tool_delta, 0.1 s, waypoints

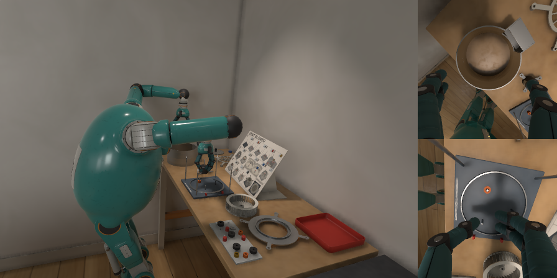R 14 501 1280, 1 100 3, 83 -3 56, 24, tips 0 -21 145, 12 20 146, -12 20 147. L -148 390 1667, 1 100 0, 95 -1 -32, 126, tips 0 75 145, 12 -74 147, -12 -74 147. Base. Camera 615, 2 25 97, 100 -8 0

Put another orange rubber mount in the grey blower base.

R445496478501500526501t500500500i500500500m500500500 L499500500500500502500 B500500500
